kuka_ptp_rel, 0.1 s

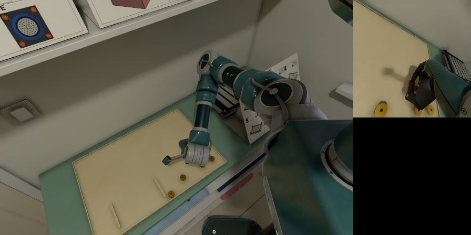R joints 52 67 -108 131 -157 98 -25, 290 -294 900, 0 0 -100, 28 -96 0, 5, tips 18 33 106, 18 60 108, 6 45 65, -10 42 58, -22 41 52. Torso joints 844. Base. Camera 259 112 1649, 8 -65 -76, -100 -4 -7

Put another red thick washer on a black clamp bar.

PTP_REL {A1 0.19, A2 0.64, A3 0.03, A4 -0.09, A5 -0.04, A6 -0.58, A7 -0.51}
GRIP(0.0)
